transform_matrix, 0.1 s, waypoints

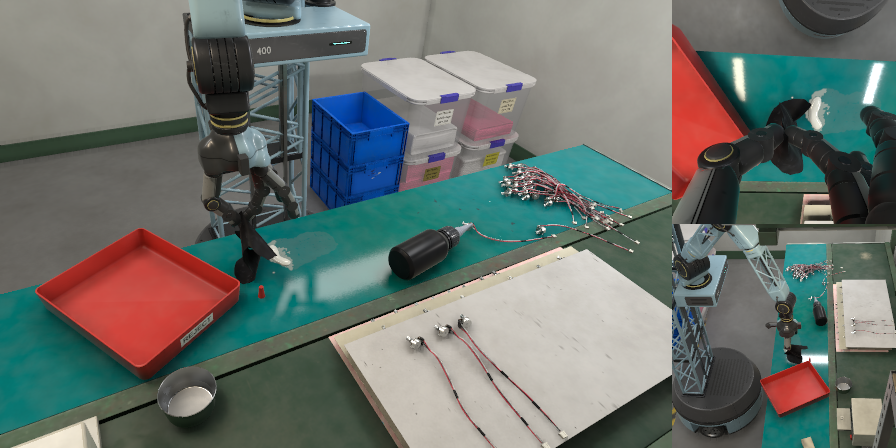R 541 -248 119, 0 2 -100, 0 100 2, 0, tips 0 -11 176, 30 94 176, 0 10 178, -30 94 176. Camera 1224 -439 633, -69 40 -61, 46 88 6
matrix: -1.000 0.003 -0.003 0.541 0.003 1.000 0.024 -0.248 0.003 0.024 -1.000 0.119; gripper: 0.000; thumb: 0.000 -0.011 0.176; index: 0.030 0.094 0.176; middle: 0.000 0.010 0.178; ring: -0.030 0.094 0.176

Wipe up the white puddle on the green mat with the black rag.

matrix: -1.000 -0.001 0.001 0.541 -0.001 1.000 0.019 -0.223 -0.001 0.019 -1.000 0.091; thumb: 0.000 0.016 0.161; middle: 0.000 -0.032 0.152
